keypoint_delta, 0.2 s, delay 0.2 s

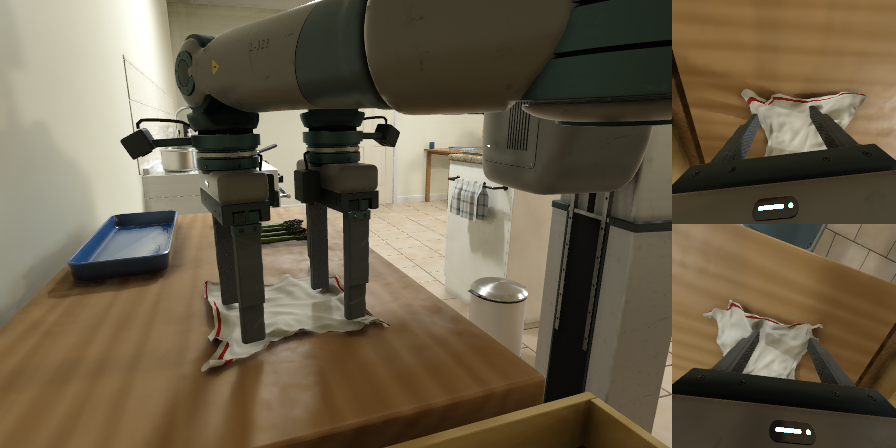R -4 208 472, 0 100 -1, 45 -1 -90, 90. L -115 209 427, 0 100 0, -45 0 89, 94. Base. Camera 235, 0 24 97, 100 2 0

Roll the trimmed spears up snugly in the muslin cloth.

R490500511473500488527500513 L504499502474500484523500517 B500500500
